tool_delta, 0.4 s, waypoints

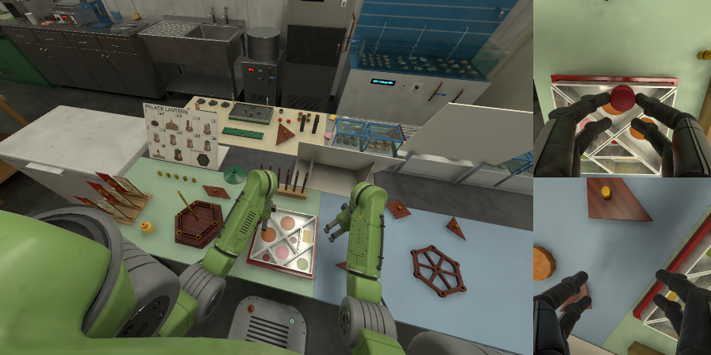R 293 718 284, 0 100 0, -94 0 -34, 86, tips 19 -51 146, 18 51 147, -18 51 147, -18 -51 147. L -17 700 321, -1 100 0, 23 0 97, 29, tips 19 23 147, 18 -22 147, -18 -21 146, -18 20 146. Base. Camera 1657, 0 79 61, 100 0 0

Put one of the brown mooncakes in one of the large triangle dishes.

R503364495500500551501t500500500i500500500m500500500r500500500 L390490514500499500485t500498499i500503500m500500500r500500500
